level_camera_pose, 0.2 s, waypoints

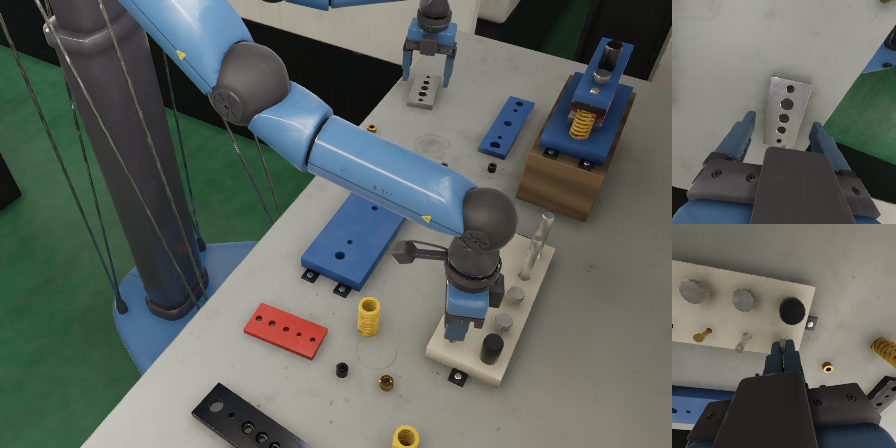R 173 730 485, 0 100 0, -16 0 -99, 7. L 201 745 1145, 0 100 0, -96 0 27, 78. Base. Camera 789, 0 73 69, 100 0 0
R543682371500600500484500401007 L550686536500600500404500527078 B500500500

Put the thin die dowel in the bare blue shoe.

R543675372500600500484500401000
